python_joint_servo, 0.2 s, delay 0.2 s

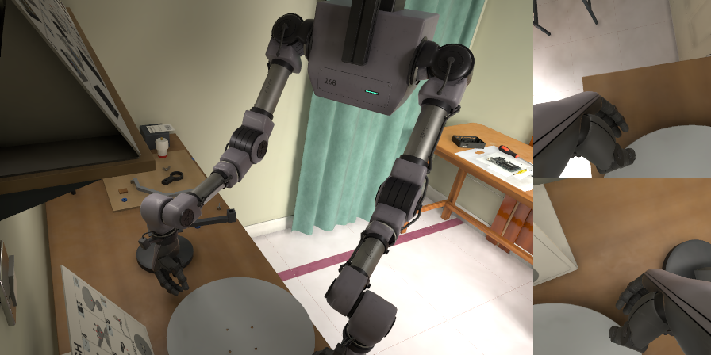R joints 31 -1 50 11 -81 89, 560 -194 58, 0 75 -66, 0 -66 -75, 27, tips 15 26 124, 22 68 125, 5 68 125, -11 40 66, -27 37 60. L joints 31 0 51 12 -82 88, 559 207 60, 0 -75 -66, -1 -66 75, 26, tips 15 -26 125, 22 -67 125, 5 -67 125, -11 -40 66, -27 -38 60. Torso joints 630. Base. Camera 1124 346 857, -75 -42 -50, -53 84 9
right.servo_j([0.549, -0.023, 0.868, 0.184, -1.418, 1.556])
right.gripper.move(0.027)
right.move_thumb(0.015, 0.026, 0.124)
right.move_index(0.022, 0.068, 0.125)
right.move_middle(0.005, 0.068, 0.125)
right.move_ring(-0.011, 0.040, 0.066)
right.move_little(-0.027, 0.037, 0.060)
left.servo_j([0.543, 0.000, 0.886, 0.206, -1.430, 1.536])
left.gripper.move(0.026)
left.move_thumb(0.015, -0.026, 0.125)
left.move_index(0.022, -0.067, 0.125)
left.move_middle(0.005, -0.067, 0.125)
left.move_ring(-0.011, -0.040, 0.066)
left.move_little(-0.027, -0.038, 0.060)
torso.move(0.630)
base.move(0.000, 0.000, 0.000)

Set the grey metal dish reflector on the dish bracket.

right.servo_j([0.552, -0.047, 0.820, 0.165, -1.370, 1.564])
right.move_middle(0.005, 0.067, 0.125)
right.move_little(-0.027, 0.038, 0.060)
left.servo_j([0.554, -0.029, 0.818, 0.184, -1.369, 1.543])
left.move_index(0.022, -0.068, 0.126)
left.move_ring(-0.011, -0.041, 0.066)
